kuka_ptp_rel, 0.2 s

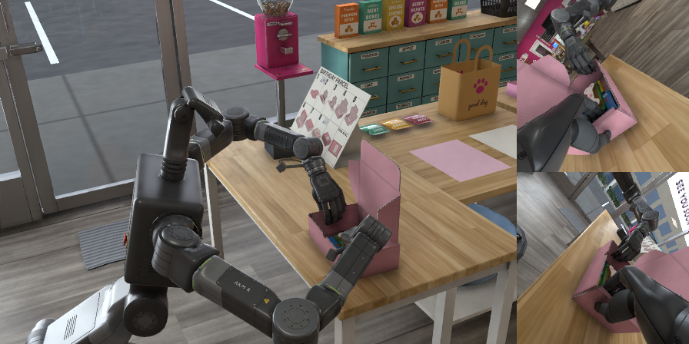R joints 86 46 -63 96 110 -67 -64, 543 -112 819, 23 21 -95, -21 96 16, 4, tips 15 36 124, 21 54 126, 5 55 125, -12 56 121, -27 57 108. L joints 111 53 -96 107 109 -49 -33, 521 126 812, 12 -5 -99, -19 98 -7, 14, tips 16 -35 123, 21 -63 125, 4 -64 125, -12 -67 121, -28 -63 109. Torso joints 129. Base. Camera 152 -1347 1738, 10 89 -45, 99 -14 -5

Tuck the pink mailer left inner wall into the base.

R: GRIP(0.0)
R: SET_thumb({thumb_x -1.0, thumb_y 0.0, thumb_z 1.0})
R: SET_little({little_x 0.7, little_y 1.1, little_z 0.5})
L: GRIP(0.0)
L: SET_thumb({thumb_x 0.6, thumb_y -5.7, thumb_z -2.3})
L: SET_index({index_x 0.0, index_y 3.7, index_z -1.4})
L: SET_middle({middle_x 0.0, middle_y 2.9, middle_z -0.9})
L: SET_ring({ring_x 0.0, ring_y 1.4, ring_z 0.1})
L: SET_little({little_x 0.0, little_y 1.0, little_z 0.0})
